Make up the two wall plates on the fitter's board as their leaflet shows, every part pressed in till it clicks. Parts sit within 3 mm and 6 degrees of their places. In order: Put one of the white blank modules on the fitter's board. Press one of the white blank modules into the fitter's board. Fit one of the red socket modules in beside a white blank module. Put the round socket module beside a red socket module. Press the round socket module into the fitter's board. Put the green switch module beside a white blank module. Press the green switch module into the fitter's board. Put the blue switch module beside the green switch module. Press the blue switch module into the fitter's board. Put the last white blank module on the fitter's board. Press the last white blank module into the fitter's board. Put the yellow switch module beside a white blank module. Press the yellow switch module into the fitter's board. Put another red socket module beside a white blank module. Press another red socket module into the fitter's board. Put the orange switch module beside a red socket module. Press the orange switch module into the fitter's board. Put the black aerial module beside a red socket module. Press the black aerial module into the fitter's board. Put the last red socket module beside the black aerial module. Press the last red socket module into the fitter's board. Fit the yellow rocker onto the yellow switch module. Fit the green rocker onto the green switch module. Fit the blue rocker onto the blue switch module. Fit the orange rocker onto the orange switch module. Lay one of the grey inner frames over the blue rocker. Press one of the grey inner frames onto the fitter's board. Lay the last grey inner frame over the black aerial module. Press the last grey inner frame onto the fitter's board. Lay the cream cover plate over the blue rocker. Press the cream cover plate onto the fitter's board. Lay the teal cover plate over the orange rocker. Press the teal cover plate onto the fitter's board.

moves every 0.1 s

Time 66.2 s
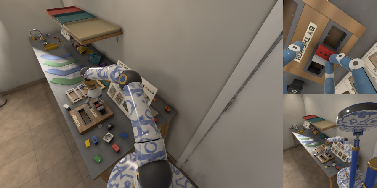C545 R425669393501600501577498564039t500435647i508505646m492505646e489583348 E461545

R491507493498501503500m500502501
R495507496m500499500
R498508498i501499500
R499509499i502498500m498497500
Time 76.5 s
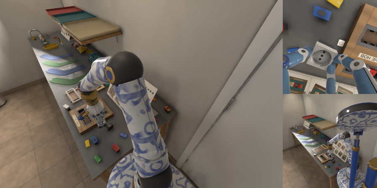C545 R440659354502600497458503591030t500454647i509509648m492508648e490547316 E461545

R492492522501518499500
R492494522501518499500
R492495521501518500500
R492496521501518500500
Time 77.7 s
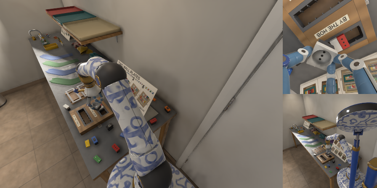C545 R429656385503600499540500592030t500454647i509509648m492508648e476562328 E461545

R491506523502518500500
R492508523502518500500
R492510522503518501500
R492512522503517501500
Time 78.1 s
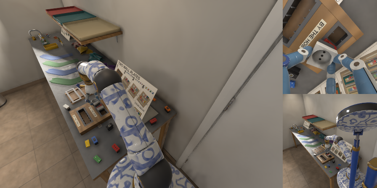C545 R425659393503600500561498579030t500454647i509509648m492508648e471572333 E461545

R493513521503515500500
R494511516503512500500
R496508511502509501500
R498504506502505501500
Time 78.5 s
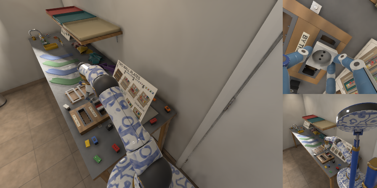C545 R422665402503600503577496563030t500454647i509509648m492508648e467581337 E461545

hold
hold
hold
R501503500499500500500
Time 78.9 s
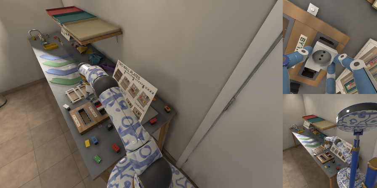C545 R422665403503600504578495562030t500454647i509509648m492508648e467581337 E461545

R501507500
R501510500
R501510500
R500510500
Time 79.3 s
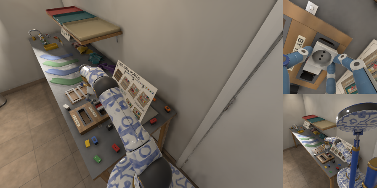C545 R422669402503600503578495562030t500454647i509509648m492508648e467583337 E461545

R500510500
R500510500
R500511500
R500508500
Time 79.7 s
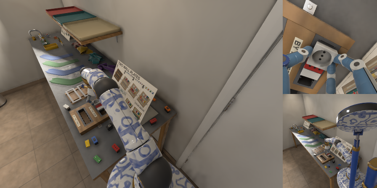C545 R422673403503600503578496562030t500455647i509509648m492508648e466585338 E461545

R500504500
Rt500507500i501498500
Rt500510499
Rt500493500i499495498m499497499
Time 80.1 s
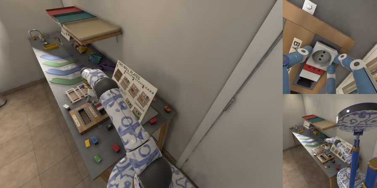C545 R422673403503600503578496562030t500454647i509509648m492508647e466585338 E461545

Rt500490500i500493498
Rt500490500i499493498
Rt500490499i498493497
Rt500490499i498493497
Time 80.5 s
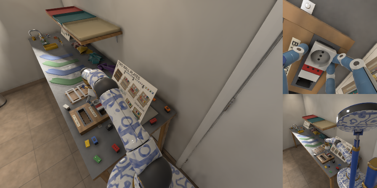C545 R423674403503600503578495562035t500443647i509506647m492507646e466585338 E461545

Rt500493500
hold
hold
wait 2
R501487500
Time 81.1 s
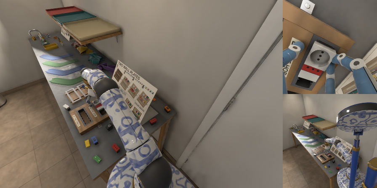C545 R423674403503600504578495562039t500436647i508505646m492506646e466585338 E461545

R501476501
R495482496498499502500t500499500i500502501
R488496490497499503500
R487505490498499502500i501504502
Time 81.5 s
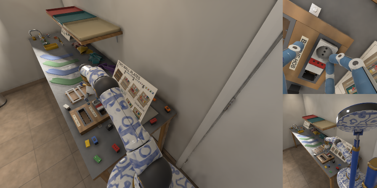C545 R421668402501600502578498563039t500436647i508502645m491505646e467583337 E461545

R491507493498499502500
R496507497
R499507499
R500507499
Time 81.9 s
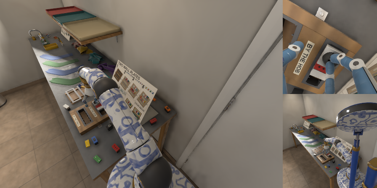C545 R418671399499600499577501563040t500435647i509505647m491505646e466584338 E461545

R500507500
R500508500
R499509499i502501501
R499510499i505502502
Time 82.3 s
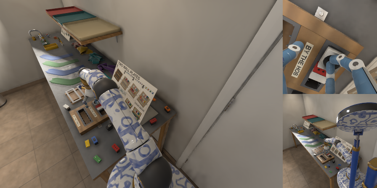C545 R418673399499600500577501563038t500435647i506505646m493505645e465585338 E461545

R499512499i507502503
R499513499i508501503
R499513500i509501503m498499501
R500511500
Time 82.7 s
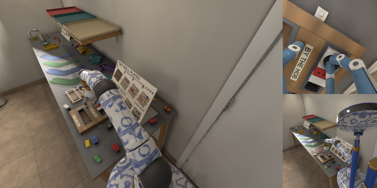C545 R417675400499600500577500563037t500435647i506504645m494504645e464586339 E461545

hold
hold
R498499502499500500500
R496487504
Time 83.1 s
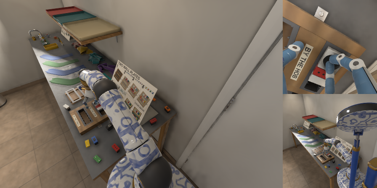C545 R417674399499600500577500563039t500435647i508504646m492504646e465586338 E461545

R498478502i502502502e505493500
R502476497i501501502
R503485497i497500499
Ri498499499
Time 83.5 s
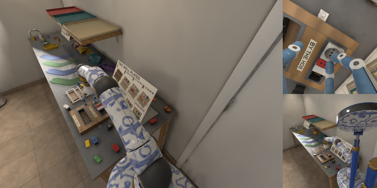C545 R417667399499600500577501563040t500435647i510506648m492504646e467582337 E461545

R500500500
hold
B500499500
B501492500
B501478500
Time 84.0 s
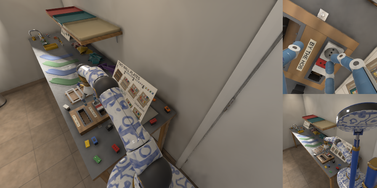C545 R418667399499600500577501563040t500435647i509505647m492504646e467582338 E461545

B501465500
B502458499
B502458499
B501464500
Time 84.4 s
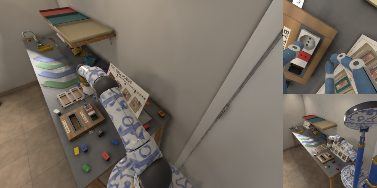C545 R418667399499600500577501563040t500435647i509505647m492504646e467582337 E461545

B501476500
hold
hold
hold
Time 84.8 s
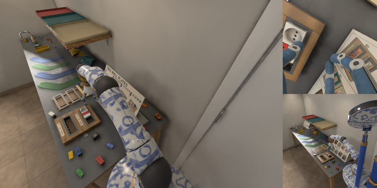C545 R418667399499600500577501563040t500435647i509505647m492504646e467582337 E461545

hold
hold
hold
Rt500512501m497502500
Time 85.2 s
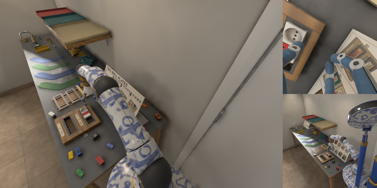C545 R418667399499600500577501563040t500435647i509505647m492504646e467582337 E461545

hold
Rt500512501m497502500
Rt500512500m497502500
Rt500511499m497502500
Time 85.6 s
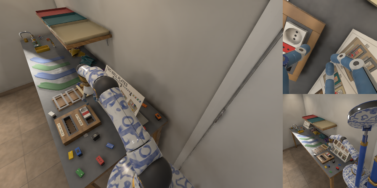C545 R418667399499600500577501563032t500450648i509505647m489507646e467582337 E461545

Rm497502500
Rt500504499m497502500
Rm497502500
Rm497502500
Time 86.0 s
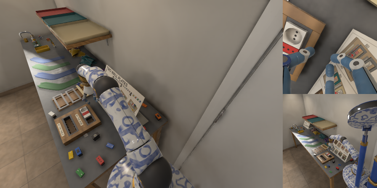C545 R418667399499600500577501563030t500458647i509505647m485509646e467582337 E461545

Rm497502500
Rm497502500
Rm497502500
R501499500500499500500m490506501
